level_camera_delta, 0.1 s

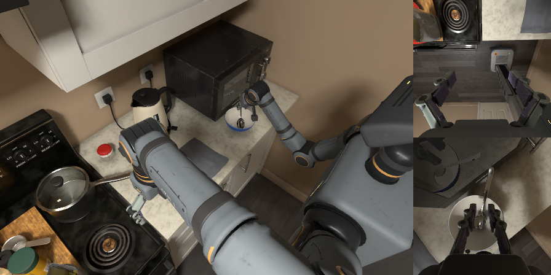R 206 793 843, -9 85 51, 98 0 18, 26. L -87 538 239, 0 100 0, 65 0 76, 106. Camera 1816, 3 78 63, 100 -4 0

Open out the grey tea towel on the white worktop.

R480466469497485505497 L500500500500500500500
